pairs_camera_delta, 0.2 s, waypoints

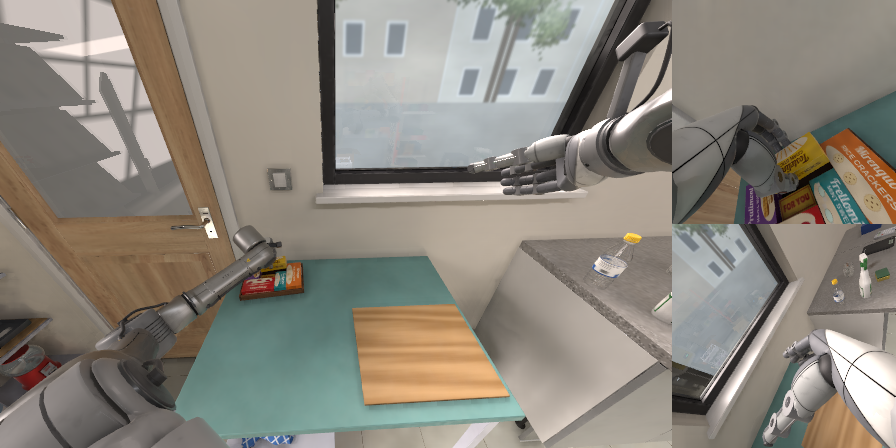R 281 -95 397, -53 -1 85, 85 7 53, 104, tips 9 -10 133, 25 112 135, 7 113 135, -11 113 131. L -264 150 922, 7 80 59, 17 57 -80, 39, tips 14 -22 134, 26 -77 136, 7 -77 135, -11 -46 60. Base. Camera 691, 0 -85 -52

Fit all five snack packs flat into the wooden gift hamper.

R: position x=+0 y=+0 z=+0 rotation rx=+0.1 ry=+0.0 rz=+0.0 | L: position x=-2 y=+3 z=+2 rotation rx=-0.1 ry=+0.0 rz=+0.0 grip=-15 thumb thumb_x=+2 thumb_y=-11 thumb_z=-2 index index_x=-1 index_y=+5 index_z=-1 middle middle_x=-1 middle_y=+5 middle_z=-1 ring ring_x=+0 ring_y=+0 ring_z=+0 | base forward=+0 left=+0 turn_left=+0.0
